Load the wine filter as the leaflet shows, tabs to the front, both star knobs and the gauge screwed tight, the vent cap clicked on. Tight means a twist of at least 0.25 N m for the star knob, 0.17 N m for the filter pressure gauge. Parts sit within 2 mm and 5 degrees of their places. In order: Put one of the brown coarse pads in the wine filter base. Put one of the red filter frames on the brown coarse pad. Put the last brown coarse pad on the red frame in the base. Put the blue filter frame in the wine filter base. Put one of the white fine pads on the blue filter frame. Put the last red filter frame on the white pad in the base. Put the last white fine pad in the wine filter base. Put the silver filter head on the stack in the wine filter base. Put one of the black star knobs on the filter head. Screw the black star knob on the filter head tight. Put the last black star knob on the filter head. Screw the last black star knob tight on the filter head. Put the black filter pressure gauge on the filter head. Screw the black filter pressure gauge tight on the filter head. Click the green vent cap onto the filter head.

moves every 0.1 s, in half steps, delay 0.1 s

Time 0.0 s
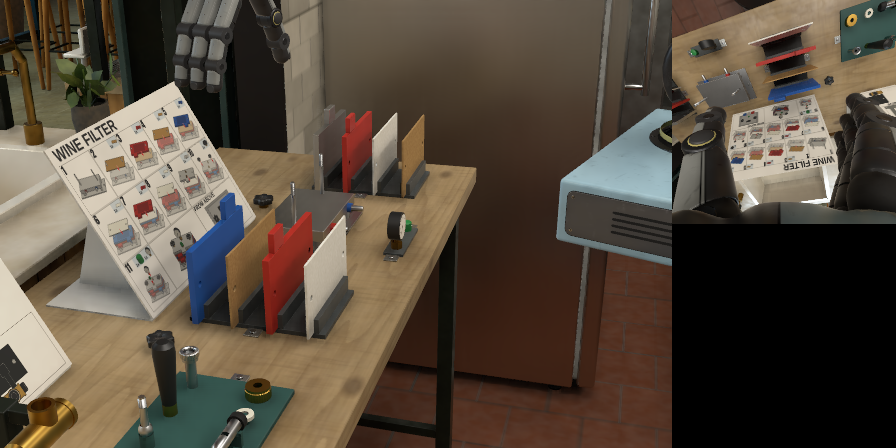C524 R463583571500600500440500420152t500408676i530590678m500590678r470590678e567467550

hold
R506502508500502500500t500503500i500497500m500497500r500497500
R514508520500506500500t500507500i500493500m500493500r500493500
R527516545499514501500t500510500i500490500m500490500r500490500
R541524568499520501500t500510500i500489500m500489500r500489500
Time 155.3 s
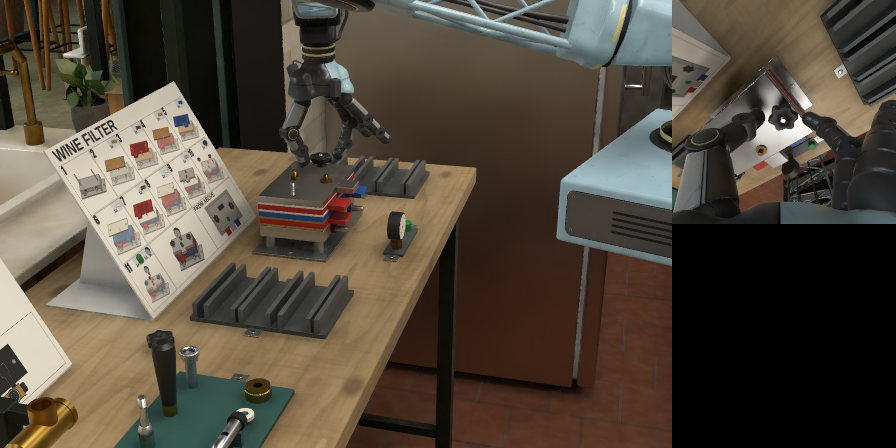C524 R490646653499600500577501563050t500462675i530623659m500536678r470625657e500544543

R500498500500412500500
R500500503500412500500e509478511
R497498500500410500500
R500500500500410500500e509478511
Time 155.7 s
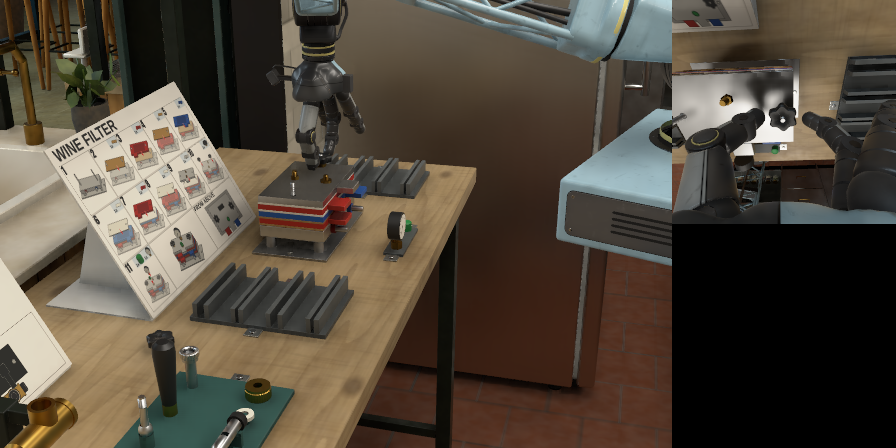C524 R489646654499600500525500597050t500462675i530623659m500536678r470625657e502539545

R500498500500412500500
R501500499500412500500e510476509
R500500500500410500500
R500500500501410499500e512476511
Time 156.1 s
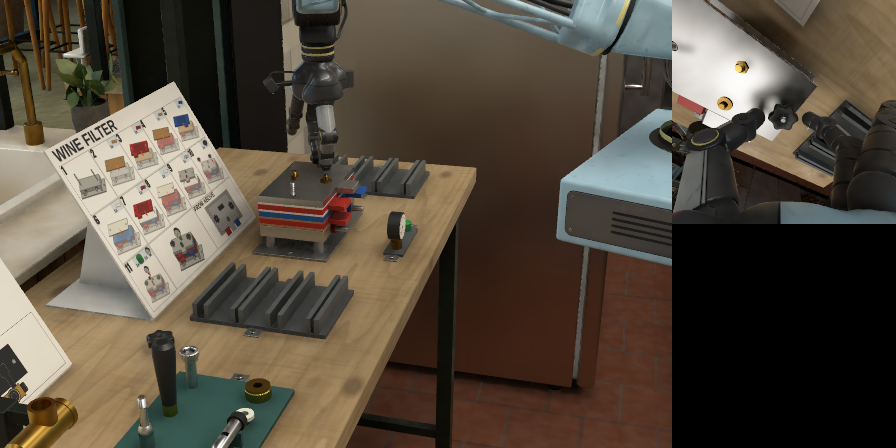C524 R489646653499600500462500593050t500462675i530623659m500536678r470625657e504534548

R500500500501408499500
R499498499500408500500e513474512
R500498500500408500500
R500500500500408500500e514476515
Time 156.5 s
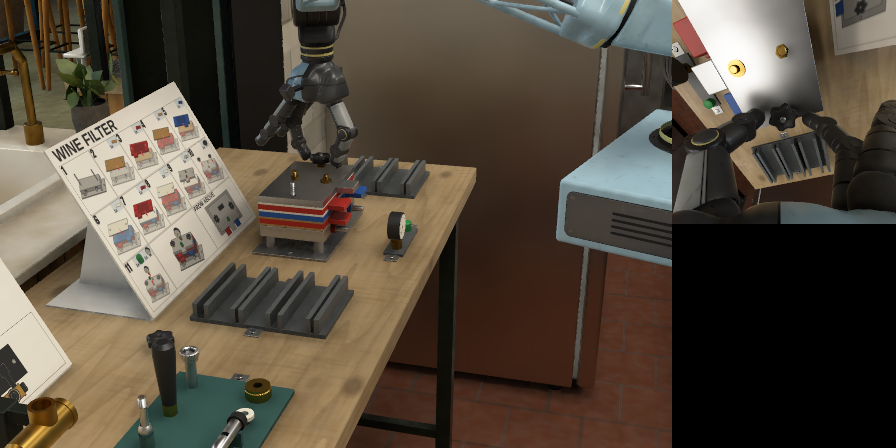C524 R489646653499600500414499551050t500462675i530623659m500536678r470625657e507528550

R500500497500408500500
R500500497500410500500e518472516
R500498500500410500500
R500500500501410499500e518474519
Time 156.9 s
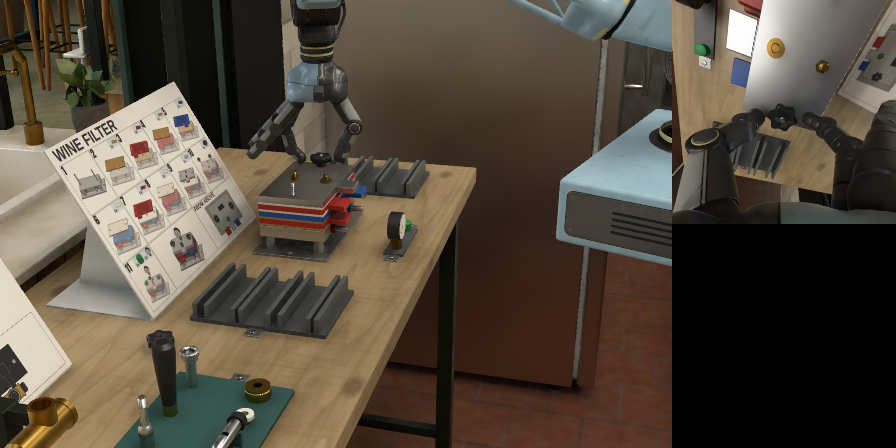C524 R489646653499600500401499488050t500462675i530623659m500536678r470625657e511522554

R500498500500414500500
R501500499500424500500e516478515
R500498500500452500500
hold
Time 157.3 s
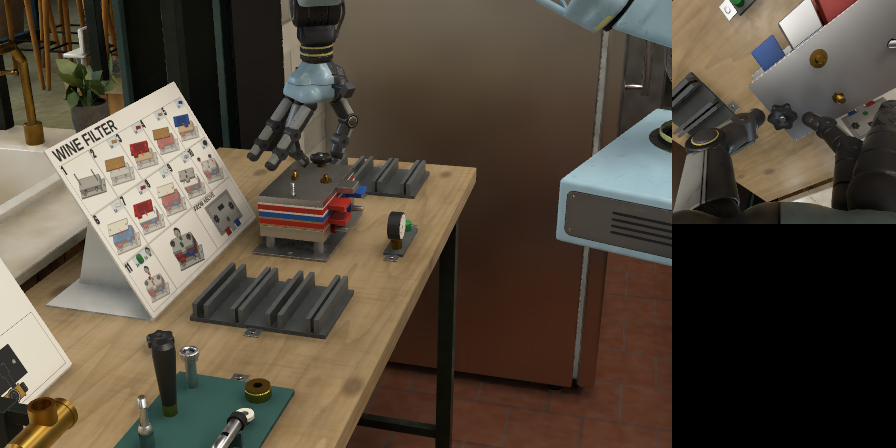C524 R489646653499600500423500436050t500462675i530623659m500535678r470625657e514518557

R499500499500498500500
hold
hold
Rt500503500i500502498m500497500
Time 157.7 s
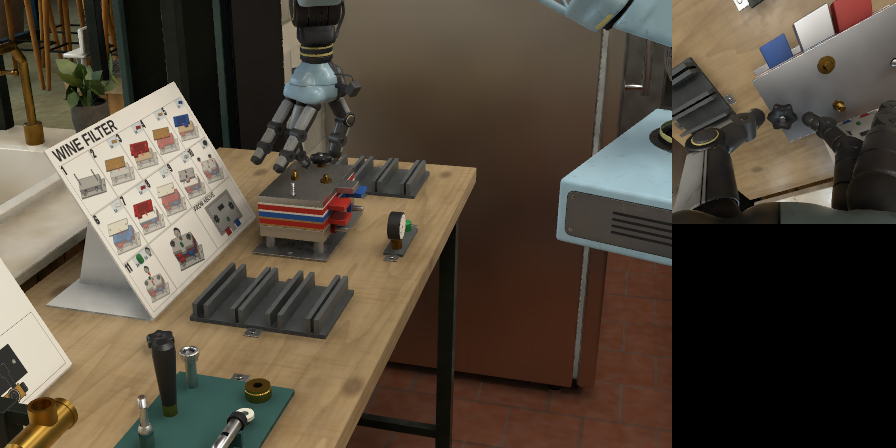C524 R489646653500600500425500433050t500462675i530623659m500535678r470625657e514517557

Rt500504500m500495500
hold
Rt500504500m500495500
Rt500504500m500495500
Rt500504500
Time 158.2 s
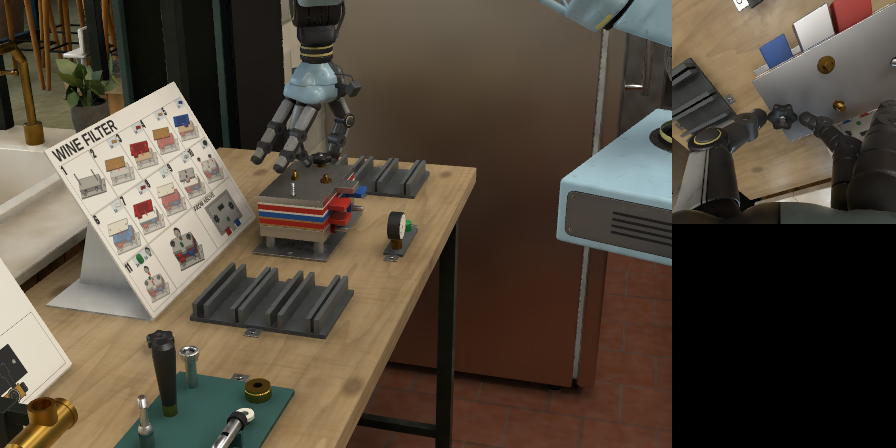C524 R489646653500600500425500434041t500466675i530622660m500530678r470625657e514517557

Rt500504500m500496500
Rt500504500m500496500
Rt500499500m500496500
Rm500499500
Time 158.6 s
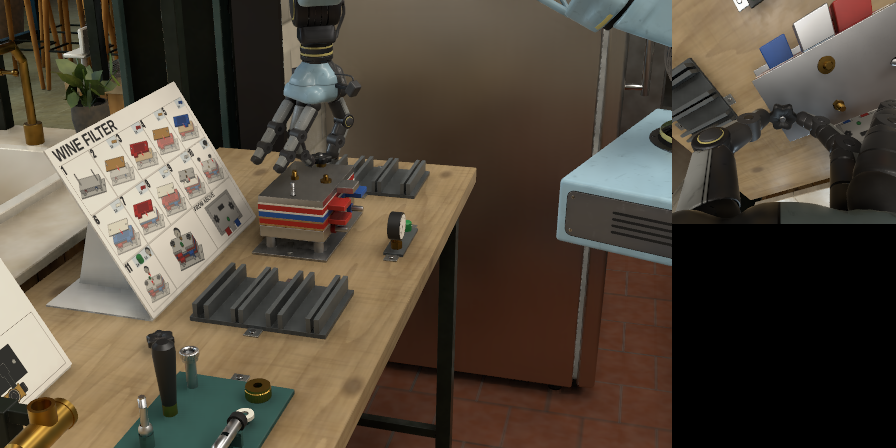C524 R489646653500600500425500434033t500469676i530622660m500526678r470625657e514517557

R500500500500516500500t500511497i500501499m500484494r500498502
R501500501500544500500t500523492i500498502m500468486r500495505
R501500501500570500500t500532487i500494505m500456476r500491508e481524483
R501498501500584500500t500530488i500492506m500457477r500491507
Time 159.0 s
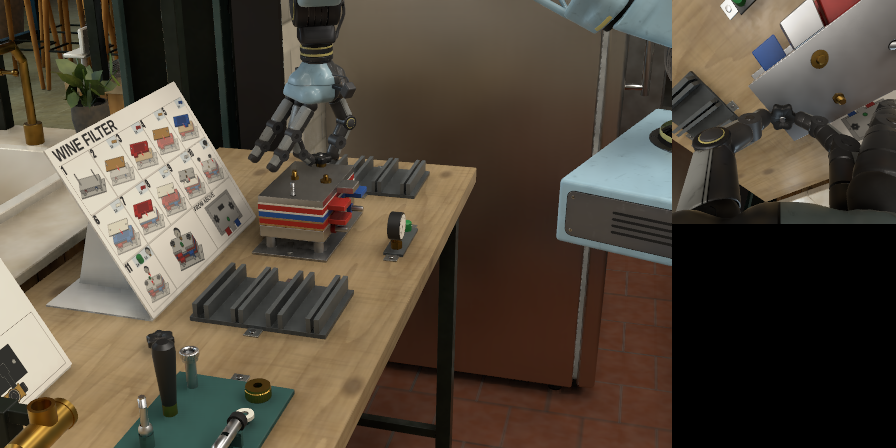C524 R489646653500600500410499456029t500471675i530619662m500524677r470620661e512520556

R500498500500590500500i500491507m500456477r500492506e477532477
R501498501500592500500i500493505r500492506
R501498501500594500500i500493505r500492505e480532480
R501498501500594500500i500496503r500492505
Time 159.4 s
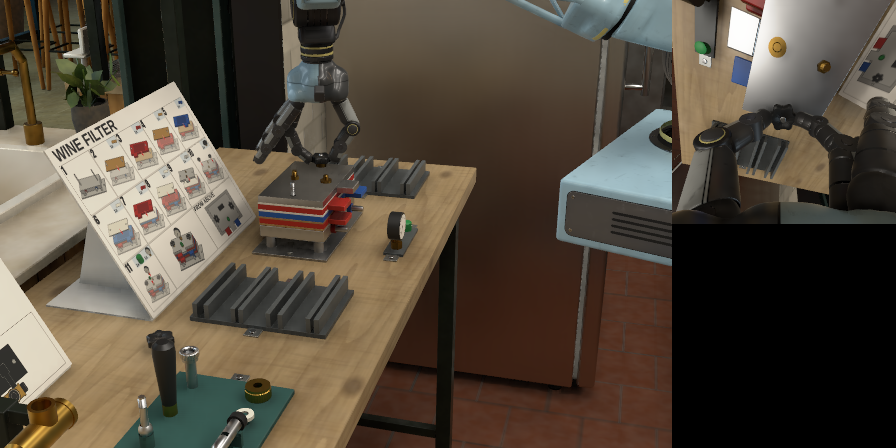C524 R489646653499600500402499519028t500472675i530610669m500523677r470611668e508526552

R501498501500592500500i500496502e482530481
R501498501500592500500i500499500r500493504
R501498499500592500500e483532483
R503498500500592500500
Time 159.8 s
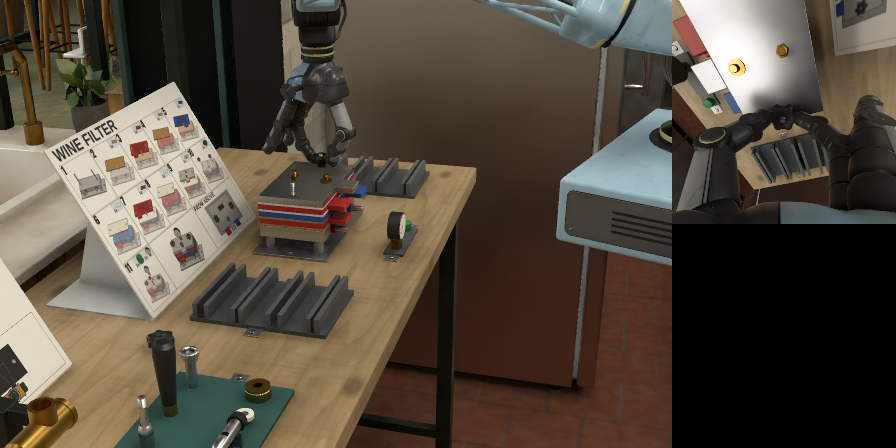C524 R489646654499600500434499575028t500472675i530602674m500523677r470602673e505532548

R501498499500590500500r500496502e486528485
R500498500500590500500
R500498500500590500500e487528488
R501498499500588500500r500498501
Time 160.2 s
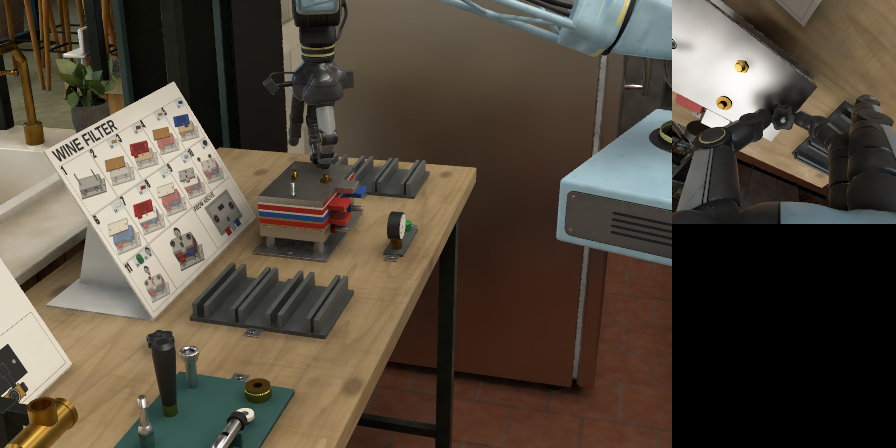C524 R489646654499600500492500600028t500472675i530602674m500524677r470599675e502537546

R503498500500588500500e488530489
R501498499499588501500
R500498500499590501500e491526492
R501498499500590500500
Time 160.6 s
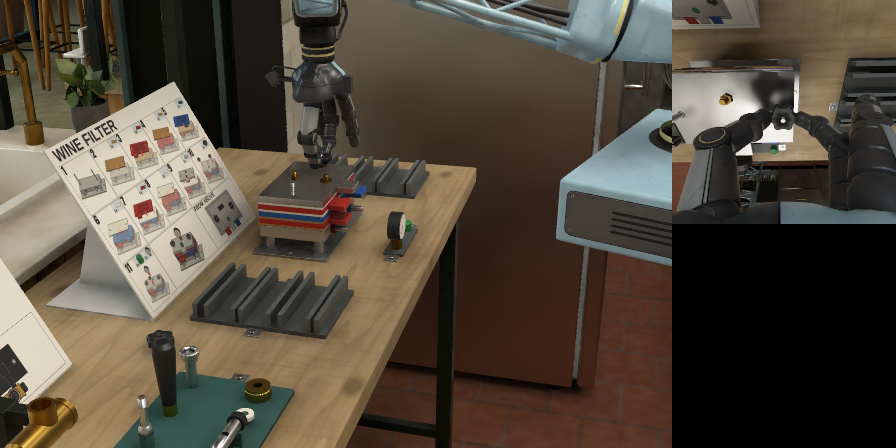C524 R490646653499600500552500585028t500472675i530602674m500523677r470598676e500542543

R500498500500588500500e491526492
R500498500500588500500
R500498500499588501500e494522495
R500498500499588501500
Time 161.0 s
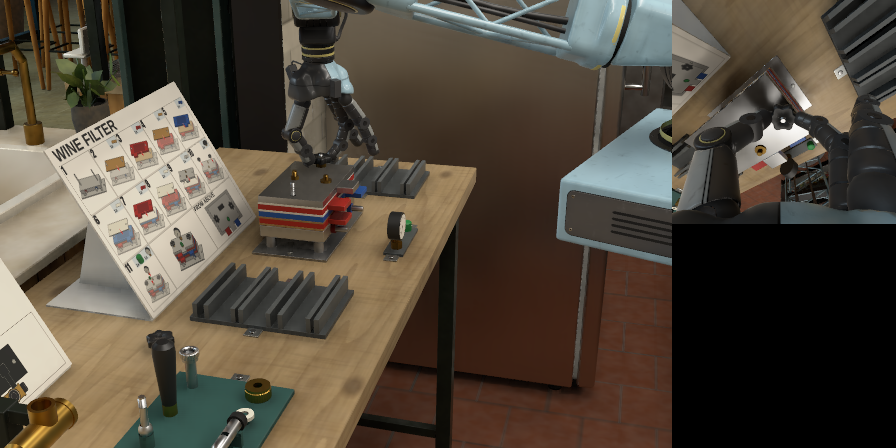C524 R490646653499600501592500538028t500472675i530602674m500524677r470598676e499547542

R500498500500588500500e494522492
R500498500500590500500
R500498500500590500500e495518493
R500498500500588500500e496518496
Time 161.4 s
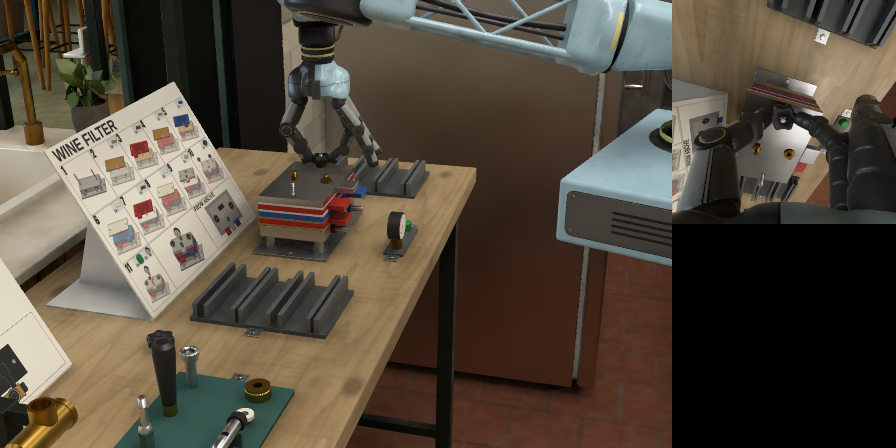C524 R490646653500600500597500476028t500472675i530602674m500524677r470598676e498551541

R500498500500584500500e495520493
R500498500501576501500
R500498500500548503500
R500498500500520500500
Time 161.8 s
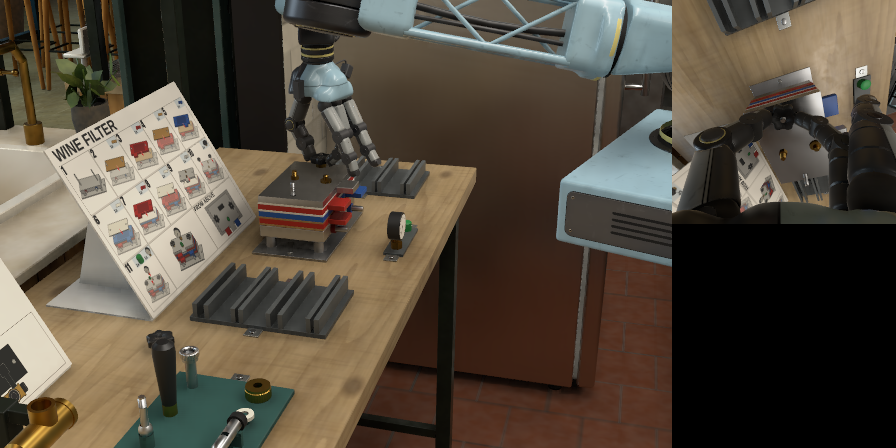C524 R490646653500600501573501432028t500472675i530602674m500524677r470597676e497554540

R501498501500504500500
hold
hold
Rt500516495i500504498m500474490
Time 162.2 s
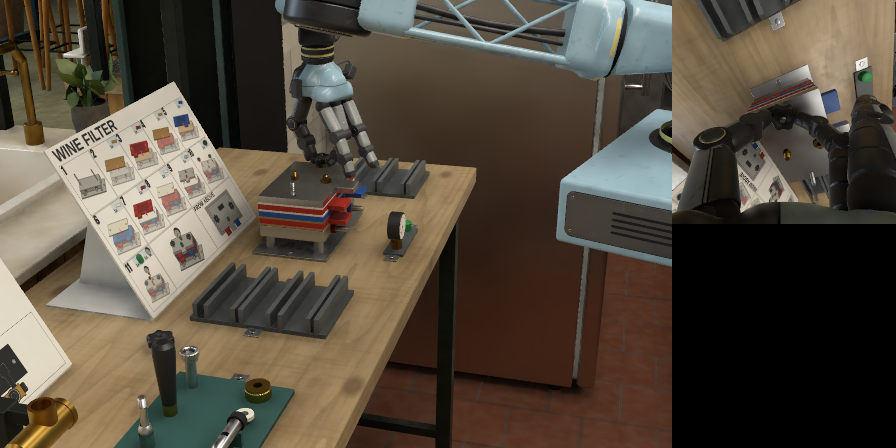C524 R490646653500600500572500431028t500472675i530602674m500524677r470597676e497554540

Rt500502500i500501500m500497500
Rt500499500m500500501
Rm500501500
R500500500t500500499
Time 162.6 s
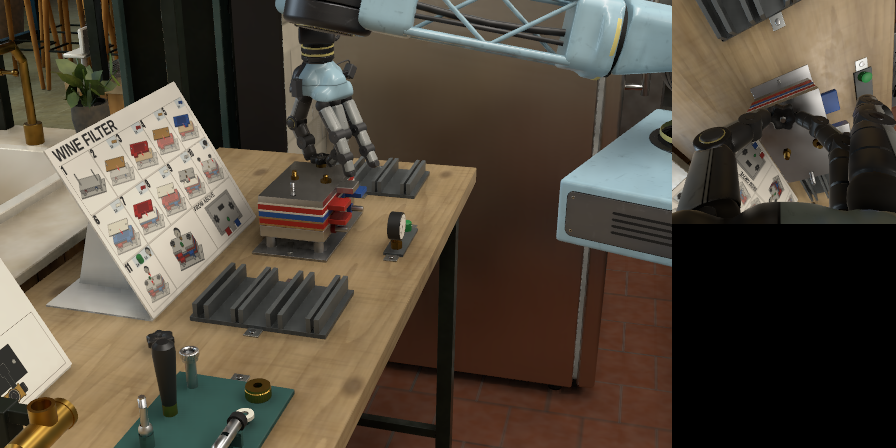C524 R490646653500600500572500431033t500469675i530600675m500526678r470597676e497554540

Rt500500499m500500499
Rt500496499i500506497m500505499r500505497
Rt500491500i500509495m500510499r500515491
Rt500490501i500513491m500511500r500516490
Rt500494501i500516488m500506501r500516489
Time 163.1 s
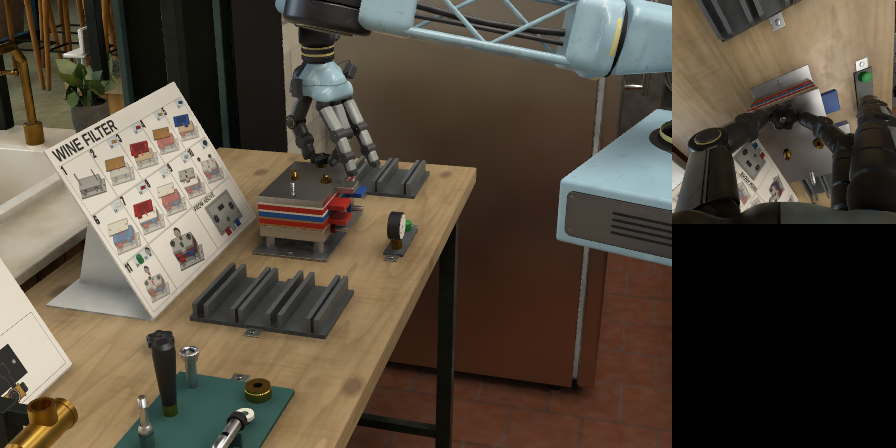C524 R490646653500600501572501431047t500463675i530608670m500534677r470609669e497554540

Rt500499501i500510492r500514489
Ri500509493r500511491
R500500500500486500500m500499500e499504499
R501500501500460500500i500506495r500504497
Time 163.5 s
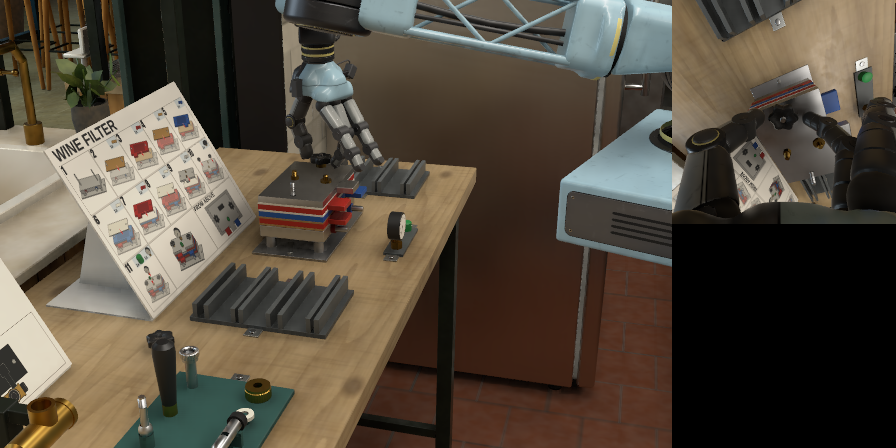C524 R490646653500600501574501433051t500462676i530615665m500536678r470622658e497554540

R501500501500434500500i500505496e503488503
R501500501500420500500i500505496e504484504
R500500500500414500500i500505496e504484504
R499498499500412500500i500505496
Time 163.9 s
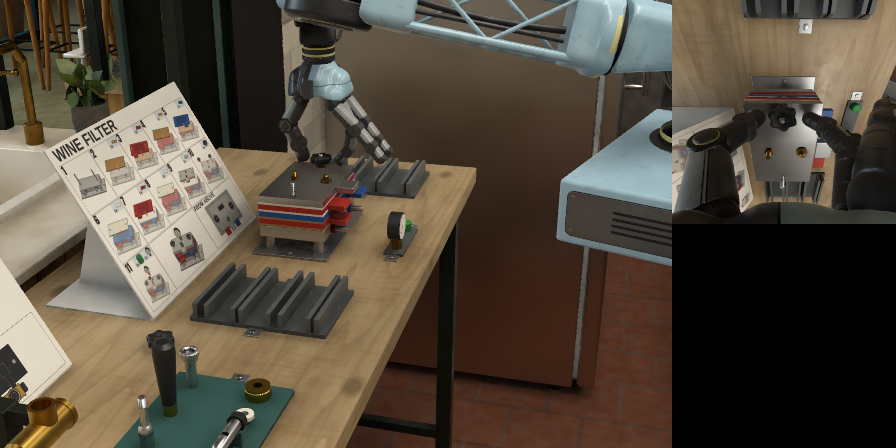C524 R490646653499600501598501479050t500462676i530619662m500536678r470625657e498551541

R500498500500410500500i500505495e504482504
R500498500500412500500
R500500500500412500500i500504496e505484507
R499500501500412500500
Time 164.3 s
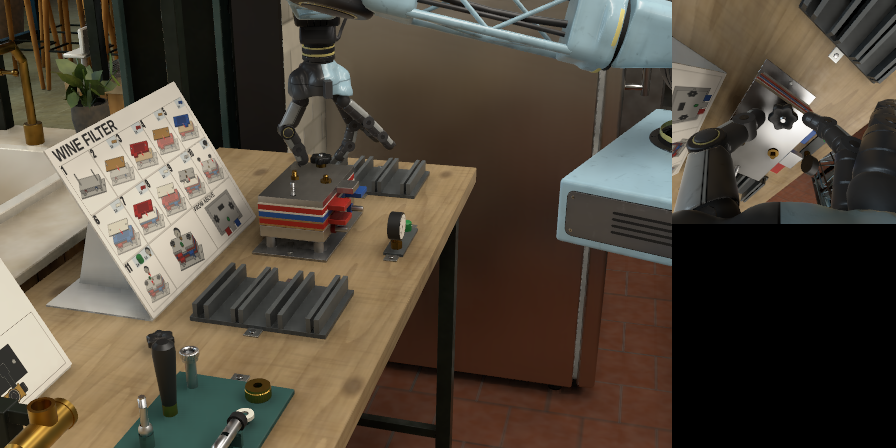C524 R489646653499600500591501541050t500462676i530620661m500536678r470625657e499547542

R501500501500410500500e506480508
R499498501500412500500
R500500500500414500500e507480507
R500500500500420500500i500505496
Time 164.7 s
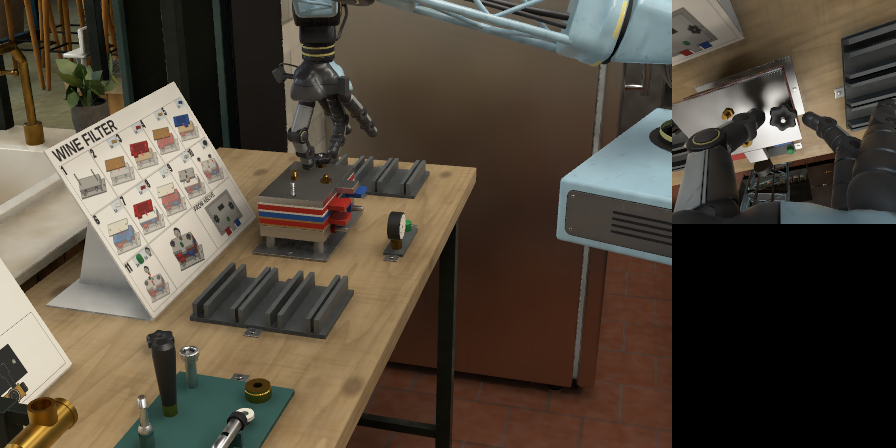C524 R489646653499600500550500587050t500462676i530621660m500536678r470625657e500542544

R500500500500440500500
R500498500500468500500
Ri500501499
hold
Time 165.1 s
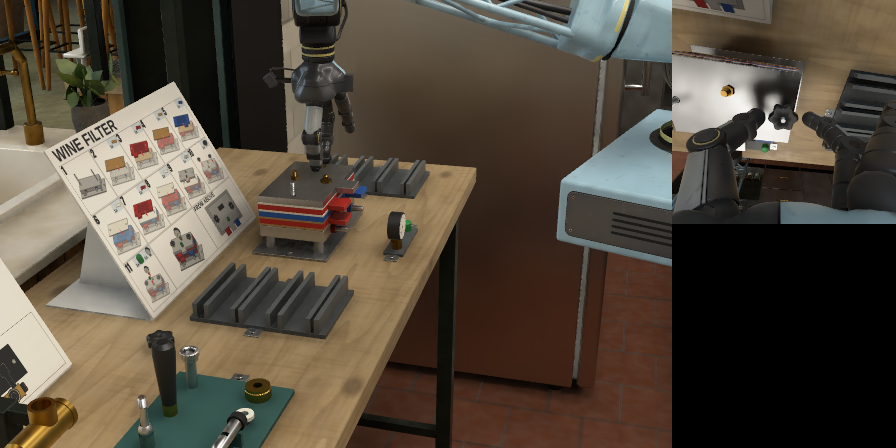C524 R489646653499600500523500597050t500462676i530625657m500536678r470625657e502540545

hold
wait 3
R501502499
Re496510496
hold
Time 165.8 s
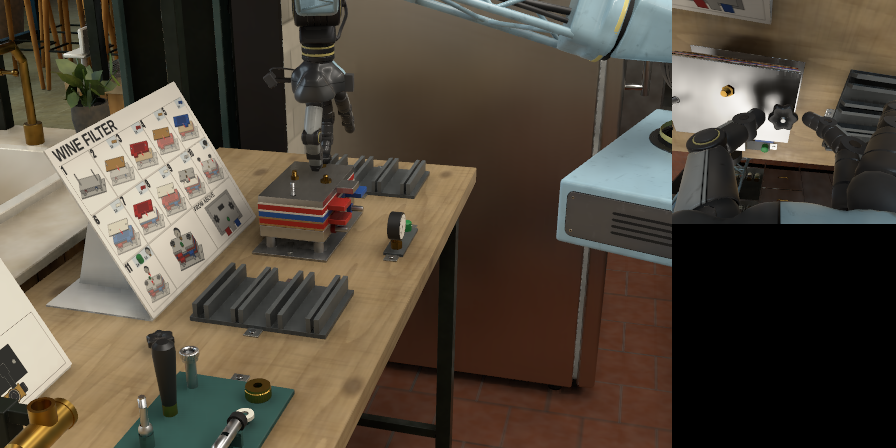C524 R489647653499600500524500597050t500462676i530625657m500536678r470625657e501540545

hold
R501500501
Rt500503500m500497500
Rt500505500m500495500
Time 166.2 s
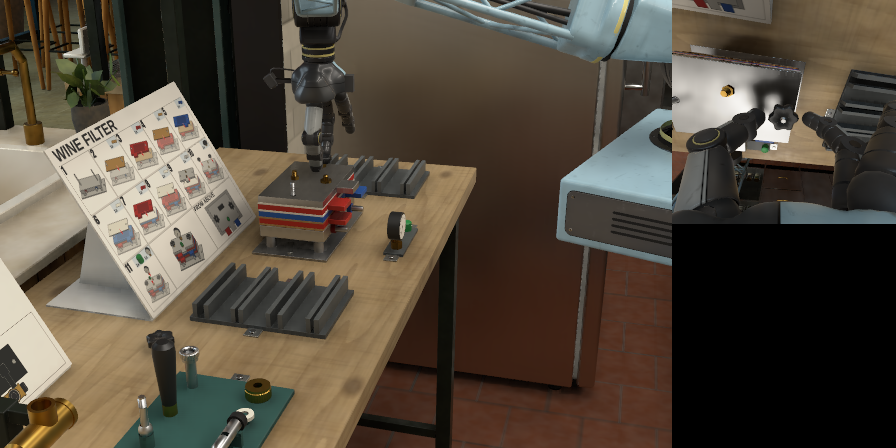C524 R490647654499600500524500597050t500462676i530625657m500536678r470625657e501541544

Rt500505500m500495500
Rt500505500m500495500
Rt500505500m500495500
Rt500505500m500495500
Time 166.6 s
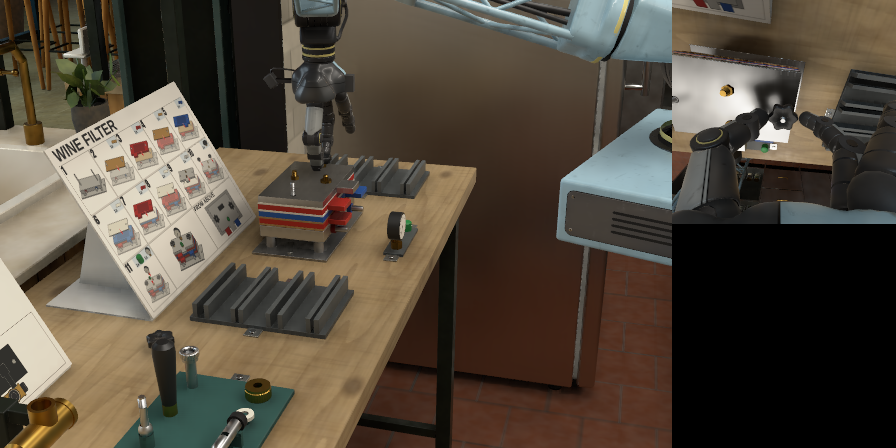C524 R490647654499600500524500597039t500467676i530625657m500530678r470625657e501541544

Rt500505500m500495500
Rt500499500m500495500
Rt500501500m500499500
Rt500511497i500497502m500484495r500497502
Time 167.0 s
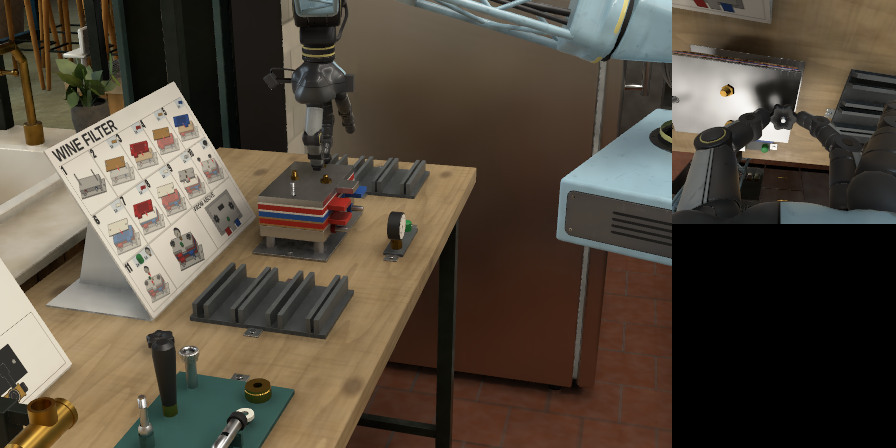C524 R490646654499600500524500597033t500469676i530625657m500526678r470624657e501541544

Rt500524492i500494505m500468486r500493506
Rt500533486i500493506m500456476r500493506
R500498500500512500500i500492506r500492506
R500498500500534500500t500532486i500492506m500456476r500492506
R500498500500558500500i500492506r500492506
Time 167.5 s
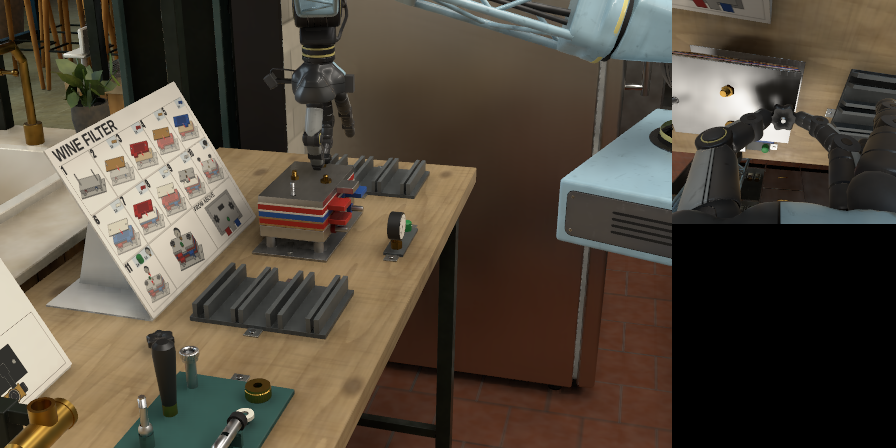C524 R490647653499600500529500596028t500472676i530616664m500524677r470616664e501541544

R500498500500576500500i500492505r500492505e492520491
R500498500500586500500i500492505r500492505
R501498501500588500500i500492505r500492505e492524491
R501498501500588500500i500492505m500455476r500492505
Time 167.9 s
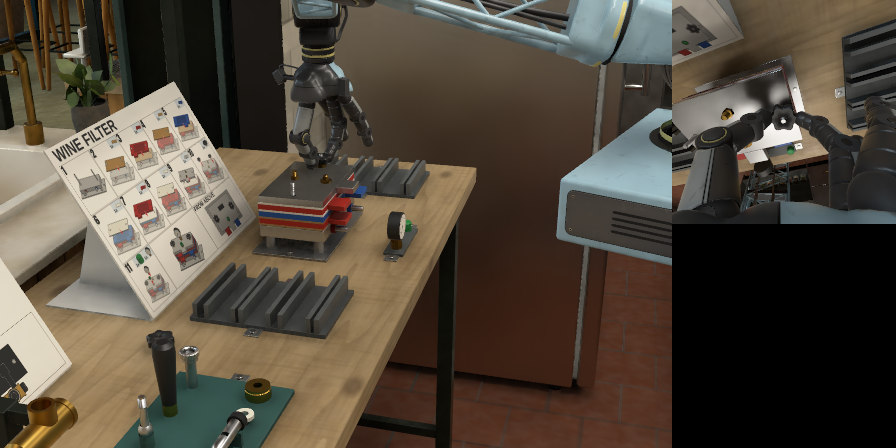C524 R490647653499600500574500567028t500472676i530607670m500524678r470606670e499545542

R501498501500588500500i500492505r500492504e493526493
R501498501500588500500
R501498501500584500500e494522492
R501498501501578501500r500496501
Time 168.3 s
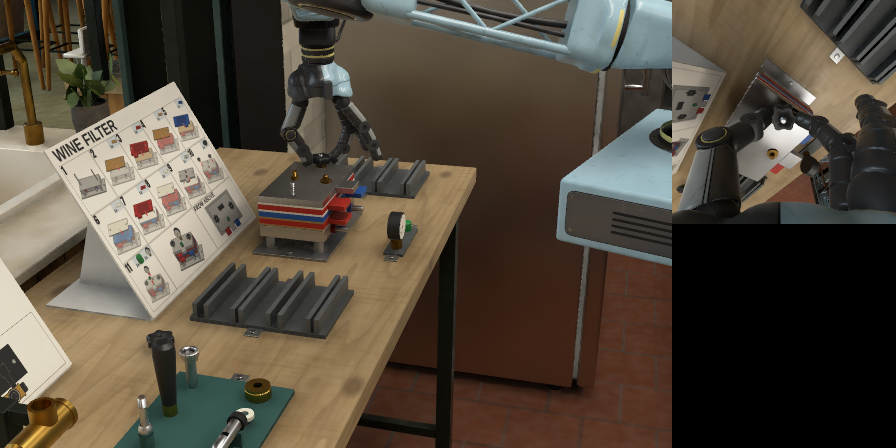C524 R490647653500600500599500513028t500472676i530599675m500524678r470598675e498550541

R501498501501566501500
R501498501500552500500e497512497
R501498501500536500500
R501498501500526500500
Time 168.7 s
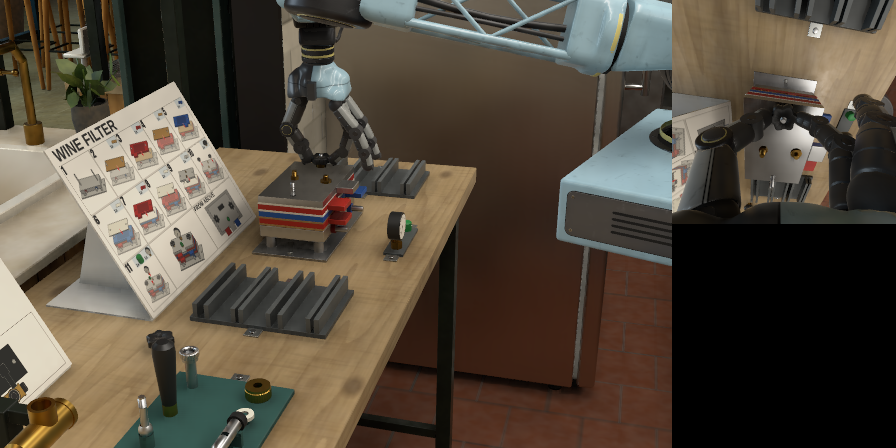C524 R489647653500600501596500471028t500472676i530598675m500524678r470594676e497552540

R501498501499520501500
R501498501499514501500
hold
hold
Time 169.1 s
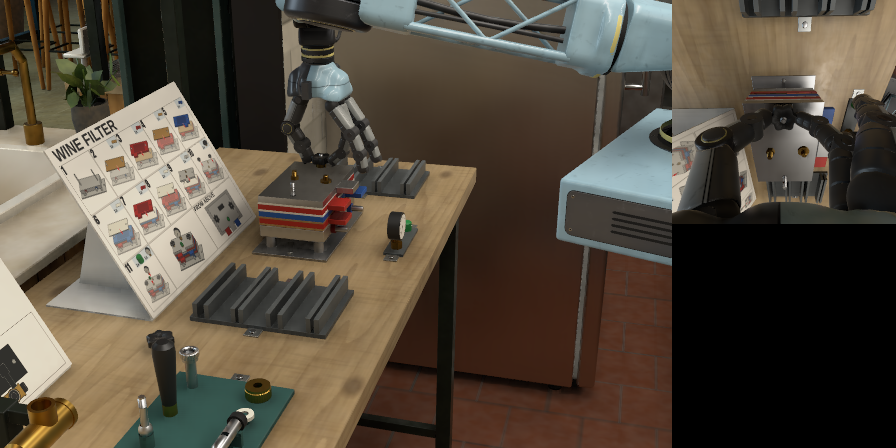C524 R489647653500600500592501461028t500472676i530598675m500524678r470594676e497552540

R501498501500504500500t500527489m500461481
Rt500512496m500482494
Rt500499500m500499500
Rm500501500
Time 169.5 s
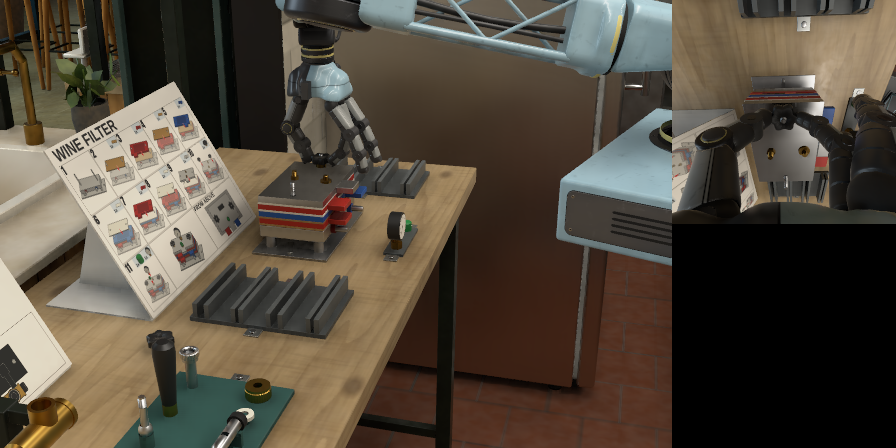C524 R489647653500600500592500461030t500471676i530598675m500525678r470594676e497552540

R501498501t500499500
hold
Rt500499500i500503498m500502500r500504498
Rt500495500i500509495m500506500r500510495
Rt500490500i500515491m500511500r500515492
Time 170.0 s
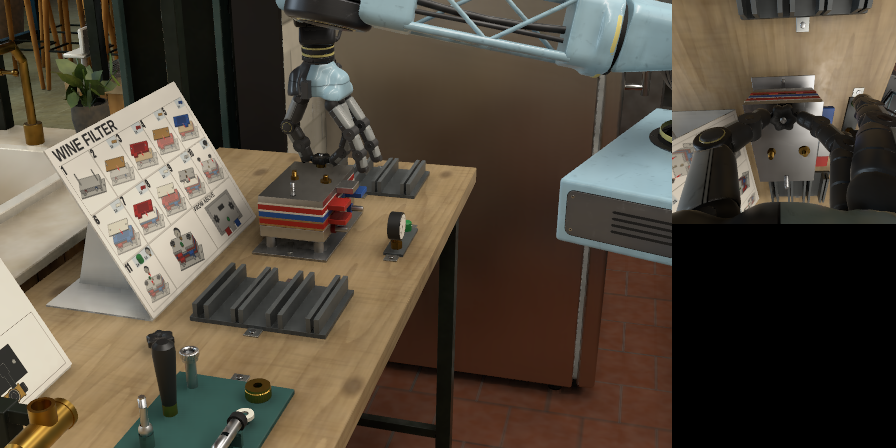C524 R490647653500600500592501460035t500469676i530599675m500527678r470596675e497552541

Rt500486500i500519487m500512500r500521488
Rt500491500i500514490m500509500
Ri500512491r500512492
Rt500499500i500507494r500509493
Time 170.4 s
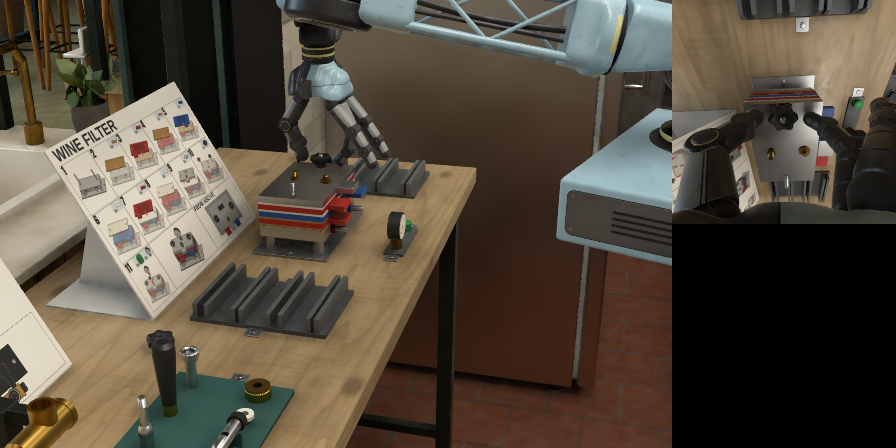C524 R490646653500600500591501460058t500458676i530618663m500539678r470617663e497552541

Ri500505496
R500498500r500504496
R500486500
R501472499r500501499e501492496
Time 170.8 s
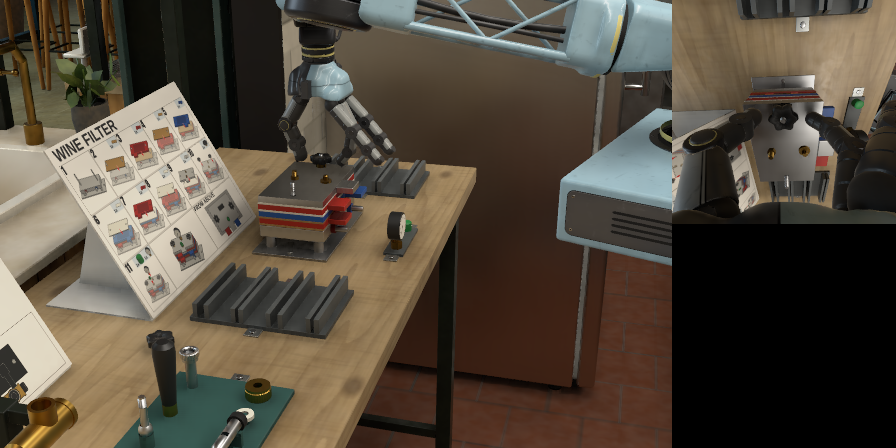C524 R490646653500600500592500460059t500457676i530625657m500540678r470623658e498552540

R495456488
R487448472
R473458446e501474448
R462482423500498500500e499488426
